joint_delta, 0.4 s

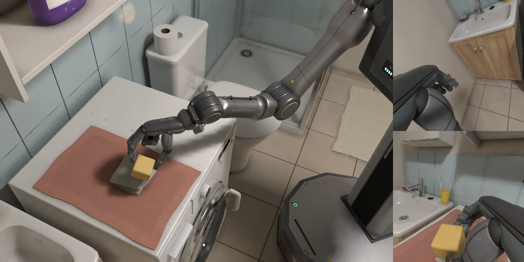R joints 41 -2 80 -14 -58 51, 878 -118 114, 50 32 -81, 82 -49 31, 50, tips 17 20 148, 28 88 149, 7 88 149, -12 51 67, -26 50 61. L joints 31 50 98 46 -88 14, 688 496 165, 0 0 -100, -100 0 0, 114, tips 18 13 147, 25 -124 148, 5 -124 149, -15 -125 145, -33 -123 122. Torso joints 761. Camera 957 555 992, -22 -63 -75, -95 33 1

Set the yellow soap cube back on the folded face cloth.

R513521419477513777485t502531493i499485497m500485496r500500500l501499501
